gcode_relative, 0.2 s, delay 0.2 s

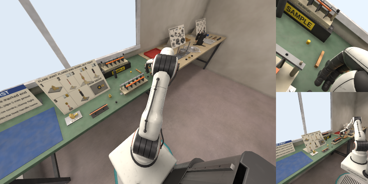R 541 -533 62, 4 0 -100, 100 -1 4, 28, tips 22 42 177, 34 91 178, 9 91 178, -14 57 94, -30 56 85. Base. Head -41 48. Camera 1 102 669, 50 -44 -75, -66 -76 0

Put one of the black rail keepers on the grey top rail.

G91 G1 X0.7 Y1.2 Z-13.2 A0.0 B0.0 C0.0 S27.9
M100 (little) -0.3 0.0 -1.2
